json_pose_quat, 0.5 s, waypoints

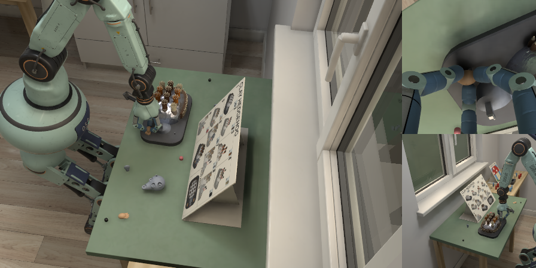R 297 -21 42, 0 0 -100, 83 55 0, 14, tips 0 -16 145, 12 8 144, -13 8 145. Base. Camera 587 -961 1210, -6 62 -78, 99 13 2
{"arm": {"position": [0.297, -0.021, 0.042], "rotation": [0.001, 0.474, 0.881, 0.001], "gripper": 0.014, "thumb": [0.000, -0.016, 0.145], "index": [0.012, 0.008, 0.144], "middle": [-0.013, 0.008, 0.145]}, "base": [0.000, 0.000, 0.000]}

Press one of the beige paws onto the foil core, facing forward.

{"arm": {"position": [0.294, -0.020, 0.042], "rotation": [0.000, 0.474, 0.881, 0.000], "gripper": 0.001, "thumb": [0.000, -0.013, 0.144], "index": [0.009, 0.005, 0.143], "middle": [-0.007, 0.005, 0.142]}}
